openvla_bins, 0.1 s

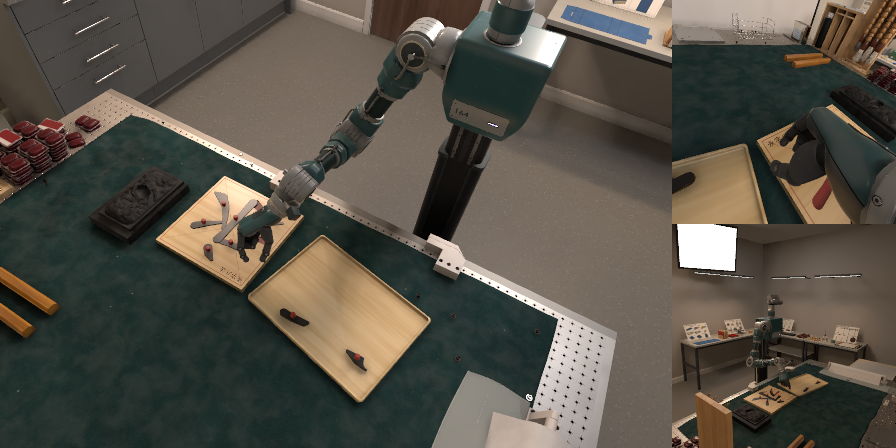R -206 84 1105, -8 88 47, -98 0 -18, 13, tips 15 27 125, 15 67 126, 6 44 74, -10 40 66, -21 39 59. Base. Camera 1811, 7 -62 -78

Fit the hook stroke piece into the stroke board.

140 137 122 130 112 110 35 128 128 128 128 128 128 128 128 128 128 128 128 128 128 128 128 128 128
